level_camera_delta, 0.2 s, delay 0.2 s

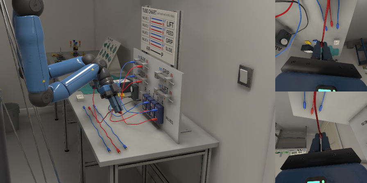R -78 542 1389, 42 82 -39, 68 0 74, 10. L -243 570 1835, 6 82 57, -100 0 9, 11. Base. Camera 734, 1 31 95, 100 -2 0

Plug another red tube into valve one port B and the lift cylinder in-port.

R502435515499454501490 L524455442500547500490 B500500500
